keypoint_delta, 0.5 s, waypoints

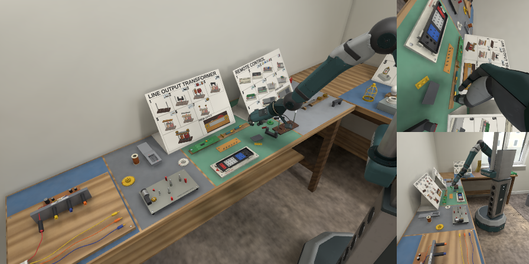R 230 695 939, 0 84 54, -100 -2 4, 4, tips 15 33 125, 16 60 126, 6 43 74. Base. Camera 785, -4 61 79, 100 6 0

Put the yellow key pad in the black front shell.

R522519489474459549483460542t500500500i500500500m500500500
